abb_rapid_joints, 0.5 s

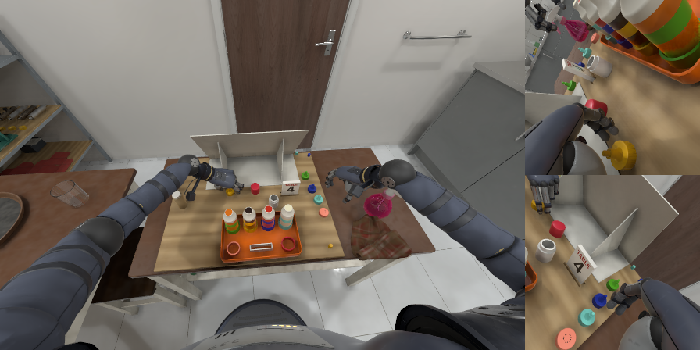R joints 10 60 -21 115 53 -59 11, 480 -300 152, 0 0 -100, 92 39 0, 60, tips 15 9 124, 24 84 126, 7 84 125, -10 40 66, -21 39 59. L joints 49 22 -60 58 89 -57 -92, 606 90 35, 29 -6 -96, 18 98 0, 56, tips 15 -12 124, 24 -82 125, 6 -82 125, -10 -40 66, -21 -39 59. Torso joints 745. Base. Camera 126 -7 701, 63 -6 -77, -9 -100 0
T_ROB_R: MoveAbsJ [10.3,59.5,-20.6,115.4,52.9,-59.1,10.9], vmax, fine, tool0;
T_ROB_R: g_MoveTo 60.4;
T_ROB_R: Set_thumb [15.2,8.7,124.4];
T_ROB_R: Set_index [24.3,84.0,125.8];
T_ROB_R: Set_middle [6.5,84.3,125.5];
T_ROB_R: Set_ring [-9.8,40.2,66.1];
T_ROB_R: Set_little [-21.1,38.9,59.5];
T_ROB_L: MoveAbsJ [48.8,22.1,-60.1,57.5,89.1,-56.5,-91.9], vmax, fine, tool0;
T_ROB_L: g_MoveTo 55.5;
T_ROB_L: Set_thumb [15.2,-11.5,124.4];
T_ROB_L: Set_index [24.0,-81.9,125.4];
T_ROB_L: Set_middle [5.9,-82.1,125.3];
T_ROB_L: Set_ring [-9.8,-39.7,66.0];
T_ROB_L: Set_little [-21.4,-39.0,59.2];
Set_torso [744.6];
Set_base [0.0,0.0,0.0];

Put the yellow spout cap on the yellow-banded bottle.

T_ROB_R: g_MoveTo 60.7;
T_ROB_R: Set_thumb [15.2,8.8,124.4];
T_ROB_R: Set_index [24.2,84.7,125.8];
T_ROB_R: Set_middle [6.5,84.5,125.5];
T_ROB_R: Set_ring [-9.9,40.5,65.5];
T_ROB_R: Set_little [-20.9,38.9,59.5];
T_ROB_L: MoveAbsJ [48.5,21.9,-60.0,56.9,89.1,-56.1,-92.6], vmax, fine, tool0;
T_ROB_L: g_MoveTo 46.3;
T_ROB_L: Set_thumb [15.2,-16.5,124.4];
T_ROB_L: Set_index [24.0,-76.9,125.4];
T_ROB_L: Set_middle [5.9,-77.1,125.3];
T_ROB_L: Set_ring [-9.8,-39.6,66.0];
T_ROB_L: Set_little [-21.1,-39.2,58.6];
Set_base [-0.2,0.0,0.0];
